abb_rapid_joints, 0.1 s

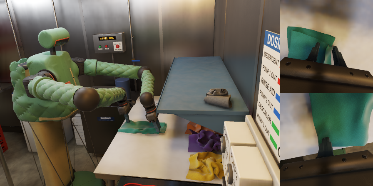R joints 95 30 -111 128 -109 74 -81, 568 -4 923, 17 1 -99, 5 -100 0, 0. L joints 80 19 -90 97 62 -85 82, 803 -89 932, 30 2 -95, 6 -100 0, 38. Torso joints 705. Base. Camera 1104 -1336 1646, -29 89 -34, 96 28 -8
T_ROB_R: MoveAbsJ [95.1,29.8,-110.8,128.1,-108.8,74.3,-81.3], vmax, fine, tool0;
T_ROB_R: g_MoveTo 0.0;
T_ROB_L: MoveAbsJ [79.9,19.4,-89.9,96.6,62.4,-85.0,81.7], vmax, fine, tool0;
T_ROB_L: g_MoveTo 38.2;
Set_torso [705.4];
Set_base [0.0,0.0,0.0];

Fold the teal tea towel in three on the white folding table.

T_ROB_R: MoveAbsJ [95.0,29.8,-110.9,128.1,-109.0,74.2,-81.2], vmax, fine, tool0;
